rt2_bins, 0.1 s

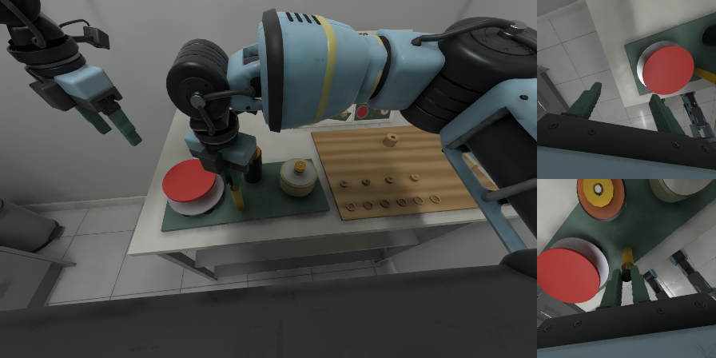R 432 55 145, 0 0 -100, -43 -90 0, 15. L 509 274 223, 0 0 -100, -47 -88 0, 76. Base. Head -5 54. Camera 200 -6 462, 58 -5 -81, -8 -100 0

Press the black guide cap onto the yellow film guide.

0 128 127 127 128 128 128 255 128 128 128 128 128 128 78 128 128 128 128 128
